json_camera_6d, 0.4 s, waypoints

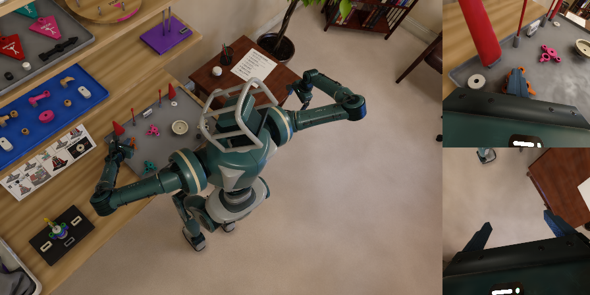R 384 -234 1691, -15 45 88, -39 -84 37, 110. L -472 -34 1661, 10 -48 87, 97 26 3, 0. Base. Camera 1553, 15 -45 -88
{"right": {"position": [0.384, -0.234, 1.691], "rotation": [-0.908, 0.291, -0.300, -0.392, -0.844, 0.366], "gripper": 0.110}, "left": {"position": [-0.472, -0.034, 1.661], "rotation": [0.237, -0.837, -0.494, 0.966, 0.255, 0.030], "gripper": 0.000}, "base": [0.000, 0.000, 0.000]}

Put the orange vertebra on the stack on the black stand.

{"right": {"position": [0.384, -0.234, 1.691], "rotation": [-0.908, 0.291, -0.300, -0.391, -0.844, 0.366], "gripper": 0.110}, "left": {"position": [-0.452, -0.028, 1.645], "rotation": [0.482, -0.806, -0.344, 0.821, 0.552, -0.143], "gripper": 0.021}, "base": [0.000, 0.000, 0.000]}
